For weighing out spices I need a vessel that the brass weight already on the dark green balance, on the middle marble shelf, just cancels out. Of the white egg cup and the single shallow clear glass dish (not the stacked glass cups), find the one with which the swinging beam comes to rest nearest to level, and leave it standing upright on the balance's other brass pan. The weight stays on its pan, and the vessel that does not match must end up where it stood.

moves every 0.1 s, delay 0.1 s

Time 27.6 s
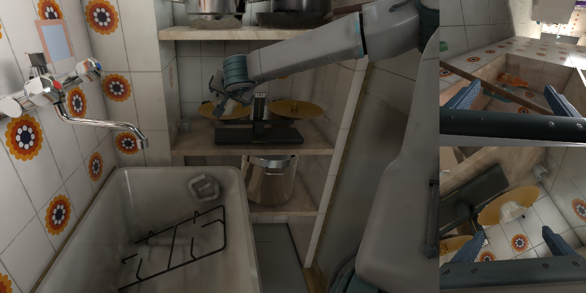C528 R509556436493551586409461515110e584497344 L452650140482535408500406465110e531607137 E454529

hold
R498499496
hold
hold
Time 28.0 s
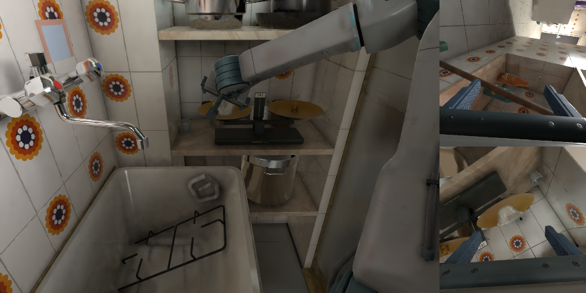C528 R505556432493551586409461516110e581493343 L453650140482535408500406465110e531607137 E454529

hold
hold
hold
hold
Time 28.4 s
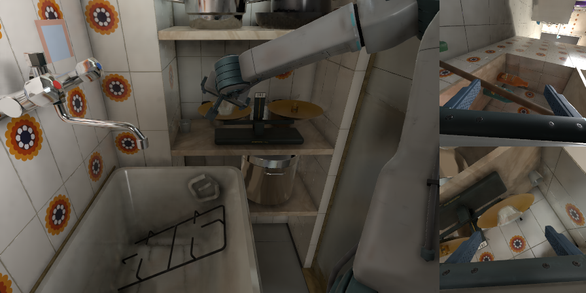C528 R505556432493551586409461516110e581493343 L453650140482535408500406465110e531607137 E454529

hold
hold
hold
hold
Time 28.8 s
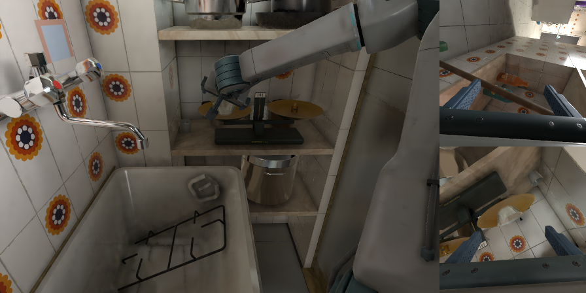C528 R505556432493551586409461515110e581493343 L453650140482535408500406465110e531607137 E454529

hold
hold
hold
hold
